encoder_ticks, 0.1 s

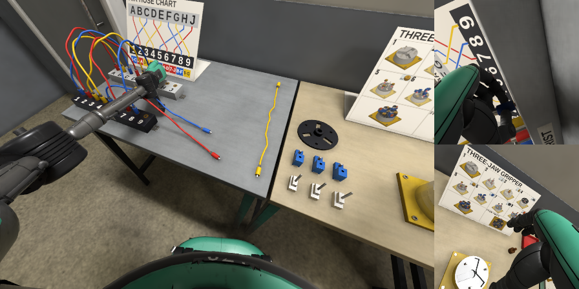R joints 70 124 -26 114 -78 88 -148, 294 -502 422, 1 0 -100, 86 -51 1, 96, tips 15 -12 123, 21 106 124, 4 106 125, -13 107 122, -28 104 102. L joints 61 30 -60 51 -16 -29 6, 772 361 56, 57 74 -35, -80 61 -1, 2, tips 15 -35 106, 18 -58 109, 6 -46 62, -10 -43 56, -22 -42 51. Torso joints 252. Base. Head 5 48. Camera 124 5 474, 57 6 -82, 8 -100 -1
2849,3460,1749,3343,1163,3049,368,96,15,-12,123,21,106,124,4,106,125,-13,107,122,-28,104,102,2747,2394,1370,2634,1867,1715,2116,2,15,-35,106,18,-58,109,6,-46,62,-10,-43,56,-22,-42,51,252,0,0,2048,2102,2597

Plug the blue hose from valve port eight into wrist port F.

2841,3456,1758,3342,1162,3052,372,96,15,-12,123,21,106,124,4,106,125,-13,107,122,-28,104,102,2739,2392,1369,2622,1857,1723,2125,0,20,-56,93,24,-36,91,7,-46,62,-10,-43,56,-22,-41,51,252,0,0,2048,2102,2596
